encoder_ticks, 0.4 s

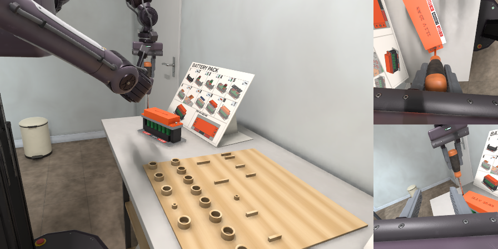R joints 57 78 -94 120 -5 45 65, 362 -81 251, 0 100 -9, 97 -2 -26, 52. L joints 126 24 -128 113 -58 23 -93, 435 101 237, -1 0 -100, -100 -6 1, 29. Torso joints 842. Base. Camera 326 -893 389, 26 91 -34, 97 -26 5
2695,2934,983,3414,1996,2555,2788,52,3486,2319,591,3331,1392,2305,994,29,842,0,0,2048

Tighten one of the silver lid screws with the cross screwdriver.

2695,2933,983,3414,1996,2555,2788,52,3492,2313,581,3332,1402,2308,419,0,842,0,0,2048
